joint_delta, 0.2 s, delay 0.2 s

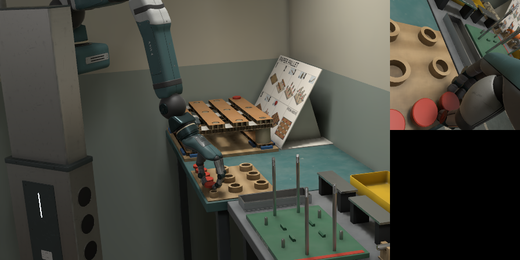R joints 102 71 97 -25 0, -41 -549 19, 0 0 -100, -21 -98 0, 31, tips 15 24 124, 21 69 126, 4 70 125. Torso joints 868. Base. Camera -1341 -1272 563, 83 49 -25, 49 -87 -6

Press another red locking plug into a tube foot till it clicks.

R500500500500500483t501511498i499492498m500497500
